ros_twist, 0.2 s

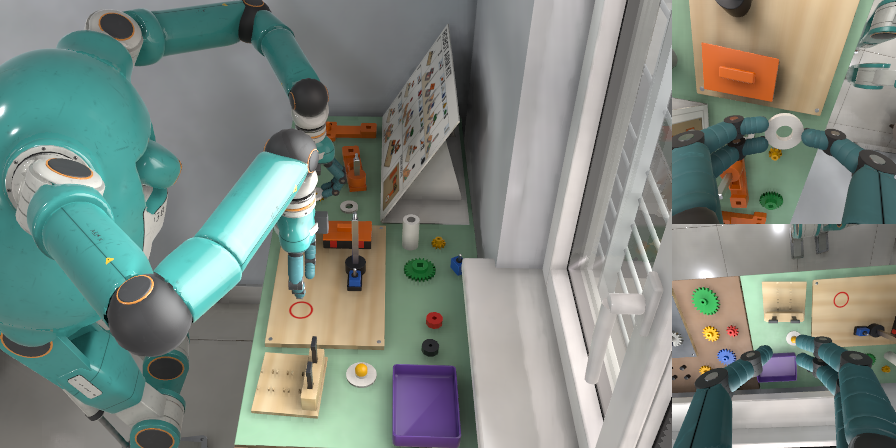R 397 -270 262, 0 0 -100, 13 99 0, 25, tips 0 -21 145, 12 21 146, -12 21 146. L 430 151 98, 0 0 -100, -100 -2 0, 32, tips 0 26 130, 12 -23 130, -12 -23 130. Base. Camera 414 -1147 1114, 3 76 -65, 100 -7 -3

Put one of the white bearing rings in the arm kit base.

right_twist: {linear: {x: 0.000, y: 0.000, z: 0.000}, angular: {x: 0.00, y: 0.00, z: 0.00}}
right_gripper: {position: 0.025}
right_thumb: {thumb_x: 0.000, thumb_y: 0.000, thumb_z: 0.000}
right_index: {index_x: 0.000, index_y: 0.000, index_z: 0.000}
right_middle: {middle_x: 0.000, middle_y: 0.000, middle_z: 0.000}
left_twist: {linear: {x: 0.097, y: -0.193, z: 0.116}, angular: {x: -0.01, y: 0.00, z: 0.19}}
left_gripper: {position: 0.017}
left_thumb: {thumb_x: 0.000, thumb_y: 0.000, thumb_z: 0.000}
left_index: {index_x: 0.000, index_y: 0.000, index_z: 0.000}
left_middle: {middle_x: 0.000, middle_y: 0.000, middle_z: 0.000}
cmd_vel: {linear: {x: 0.000, y: 0.000}, angular: {z: 0.00}}
